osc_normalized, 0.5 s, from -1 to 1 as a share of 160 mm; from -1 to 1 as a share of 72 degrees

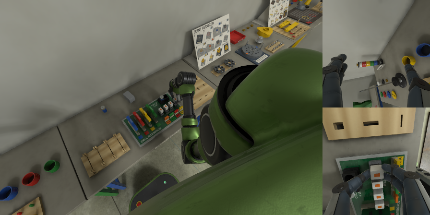R 459 -437 74, -7 0 -100, -100 -1 7, 21, tips 0 -18 144, 12 20 146, -12 20 146. L 498 532 265, 75 56 -37, -29 -22 -93, 126, tips 0 75 145, 12 -74 147, -12 -74 147. Base. Head -37 57. Camera 88 -42 807, 43 -33 -84, -60 -80 0

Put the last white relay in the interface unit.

[0.004, 0.005, -0.021, 0.010, 0.002, 0.014, 0.90, 0.000, -0.005, 0.007, 0.000, -0.010, -0.004, 0.000, -0.007, -0.001, 0.000, 0.000, 0.000, 0.000, 0.000, 0.000, -1.00, 0.000, 0.000, 0.000, 0.000, 0.000, 0.000, 0.000, 0.000, 0.000, 0.000, 0.000, 0.000, 0.000, 0.000]
